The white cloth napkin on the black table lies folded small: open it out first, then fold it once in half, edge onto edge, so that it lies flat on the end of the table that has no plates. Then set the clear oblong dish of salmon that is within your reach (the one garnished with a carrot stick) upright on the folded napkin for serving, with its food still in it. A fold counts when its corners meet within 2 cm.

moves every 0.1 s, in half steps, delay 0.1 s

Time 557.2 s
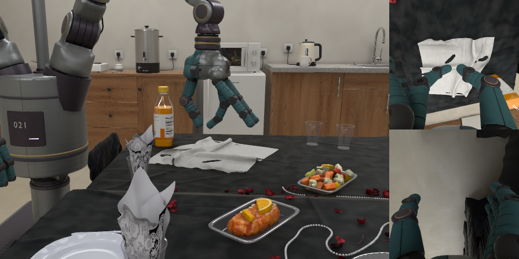C512 R356575471500600500600500493202t500381732i537616735m500616735r463616735e301428548 L509560565498600501407497537013t500522732i537336706m500480734r463340710e449390607

hold
hold
Lt500503500m500497500
Lt500509500m500491500
Lt500514500m500486500
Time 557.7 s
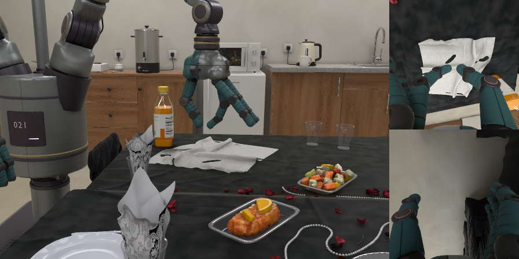C512 R356575471500600500600500493202t500381732i537616735m500616735r463616735e301428548 L509560565498600501407498537016t500523732i537336706m500479734r463340710e449389608

Lt500517500m500483500
Lt500519500m500482500
Lt500519500m500482500
Lt500519500m500482500
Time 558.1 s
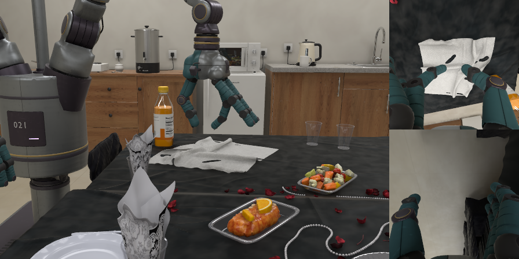C512 R356575471500600500600500493202t500381732i537616735m500616735r463616735e301428548 L509560565498600501407498537049t500539732i537336706m500462734r463340710e449389608

Lt500519500m500482500
Lt500519500m500482500
Lt500520500m500482500
L503496503500498500500t500501500m500501500
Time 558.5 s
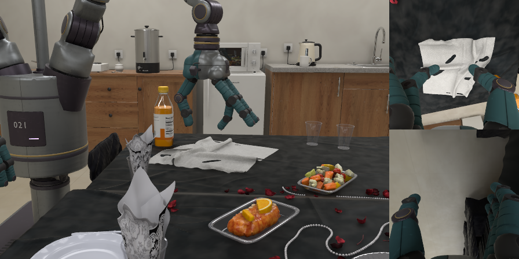C512 R356575471500600500600500493202t500381732i537616735m500616735r463616735e301428548 L509560565498600501407498537093t500562732i537336706m500440735r463340710e449389608

L510498504500492500500t500501500m500500499
L517502505500482500500t500504500m500496500
L527504506499474499500t500512500m500487500
L534504507499468499500t500517500m500483501
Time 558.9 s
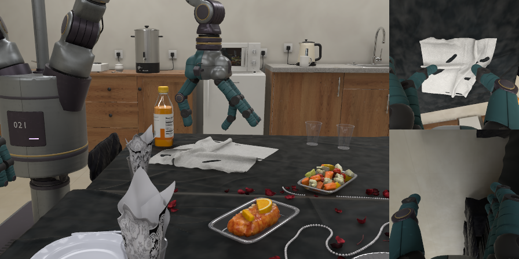C512 R356575471500600500600500493202t500381732i537616735m500616735r463616735e301428548 L511561565498600501405498531105t500568732i537336706m500434734r463340710e449390607

L539504508499466499500t500518500m500482500
L537504507500466497500t500519500m500482500
L534506507500466497500t500518500m500482500
L534506507500466497500m500486500
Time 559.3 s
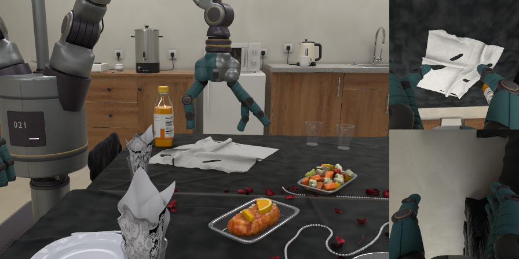C512 R356575471500600500600500493202t500381732i537616735m500616735r463616735e301428548 L519562566498600501400498506147t500588732i537336706m500413735r463340710e452394603

L537506510500466497500t500511499
L536508508500466497500m500496499
L539510508498466496500
L544518511498460496500
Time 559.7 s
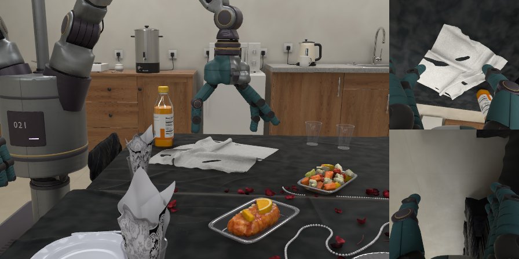C512 R356575471500600500600500493202t500381732i537616735m500616735r463616735e301428548 L527565568499600501402499480174t500602732i537336706m500399735r463340710e455398599

L563530514500446497500t500501500
L576544521499434499500
L582554523499430499500
L575550522498434496500
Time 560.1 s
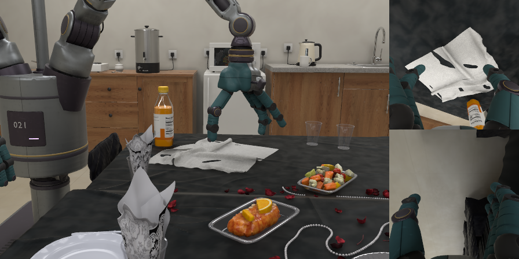C512 R356575471500600500600500493202t500381732i537616735m500616735r463616735e301428548 L540572570499600501417499444178t500604732i537336706m500398734r463340711e461409593

L557538517498448496500
L536524511498468493500
L517508508500486494500
hold
